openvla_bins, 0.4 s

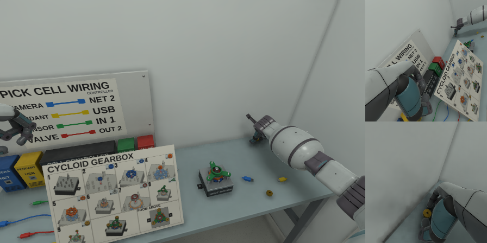R 444 112 1076, -17 62 77, 87 -28 41, 21, tips 24 30 133, 25 87 135, 8 54 93. L -449 72 478, 0 83 55, -41 50 -76, 8, tips 24 -38 133, 26 -79 136, 9 -54 93. Base. Camera 1553, 0 -83 -56

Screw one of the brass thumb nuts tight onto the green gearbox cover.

128 128 128 128 128 128 34 128 131 128 128 124 128 128 128 128 128 128 128 128 128 128 18 128 128 128 128 128 128 128 128 128 128 128 128
